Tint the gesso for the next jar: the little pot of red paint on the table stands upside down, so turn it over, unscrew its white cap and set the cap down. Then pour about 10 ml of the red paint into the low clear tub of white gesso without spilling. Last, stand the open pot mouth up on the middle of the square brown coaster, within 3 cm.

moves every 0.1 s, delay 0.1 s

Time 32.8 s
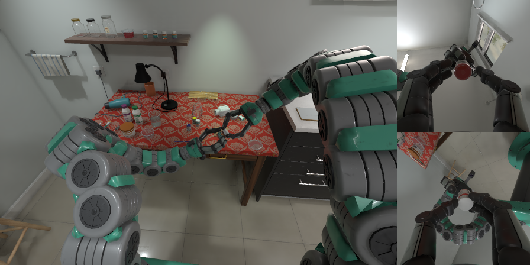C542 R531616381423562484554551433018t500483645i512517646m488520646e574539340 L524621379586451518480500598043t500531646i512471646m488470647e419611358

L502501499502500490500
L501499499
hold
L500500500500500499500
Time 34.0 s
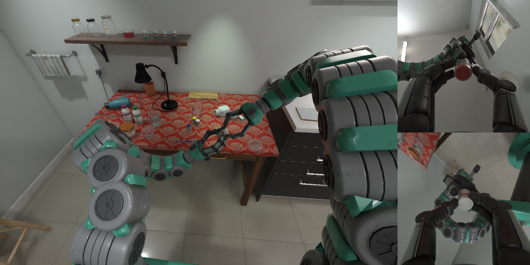C542 R531616381423562484554551433018t500483645i512517646m488520646e574539340 L524621379577438516480500598028t500523645i512477646m488478647e426619363

Lt500495500i500504500m500506500
Lt500495500i500505500m500506499
Lt500498499i500501500m500502499
Lt500495498i500503499m500504498
Lt500492496i500506497m500507497
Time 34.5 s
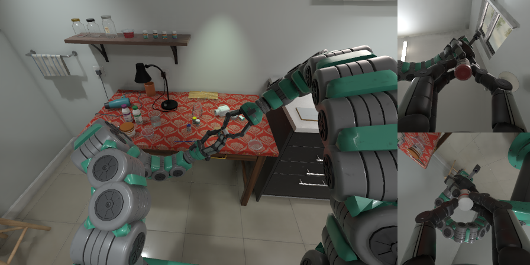C542 R531616381423562484554551433018t500483645i512517646m488520646e574539340 L524621379577438516480500598020t500519646i512481647m488483647e426619363

Lt500491496m500508497
Lt500491497i500507498
hold
hold
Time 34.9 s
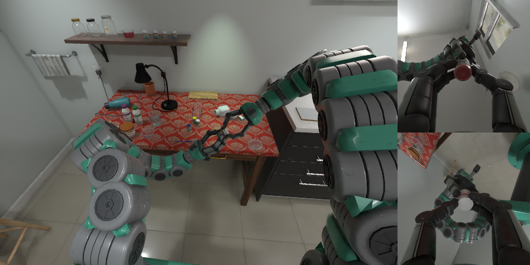C542 R531616381423562484554550433018t500483645i512517646m488520646e574539340 L524621379577438516480500598019t500518645i512481646m488483647e426619363

hold
L500500500
Rt500526487m500474488
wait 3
Lt500484494i500511496m500513495
Lt500475488i500519493m500520492
Lt500472485i500522491m500523490
Lm500524490
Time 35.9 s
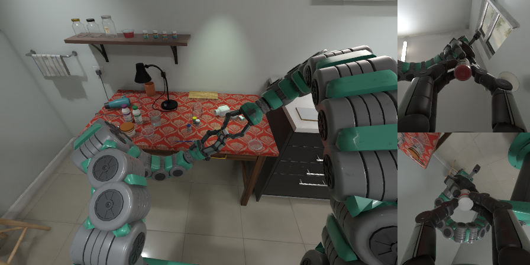C542 R531616381423562484554550433018t500483645i512517646m488520646e574539340 L524621379577438516480500598017t500517645i512482646m488484647e426619363

Li500522491
hold
hold
R500499500506495502500
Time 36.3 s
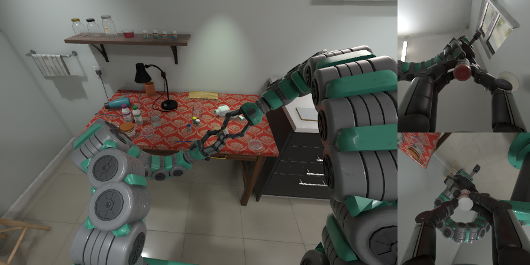C542 R531616380423562484554550433018t500483645i512517646m488520646e574539340 L524621379577438516480500598016t500517645i512482646m488484647e426619363

R500499500512491503500
R500499500515489503500
R500499500514489503500
R500500500509492502500
